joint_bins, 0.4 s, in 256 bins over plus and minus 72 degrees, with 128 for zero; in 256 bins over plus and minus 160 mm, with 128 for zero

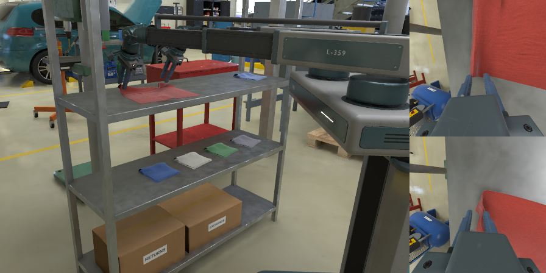R joints 35 113 113 1 -60 97, 661 -603 1001, 41 -28 -87, -63 60 -50, 24. L joints -36 220 233 8 -61 -98, 816 -429 1001, 32 -39 -86, -65 57 -50, 26. Torso joints 719. Camera 447 947 1280, 1 -94 -34, -100 -2 3

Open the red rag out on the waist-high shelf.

135 104 104 158 138 96 82 132 106 106 146 139 115 83 129
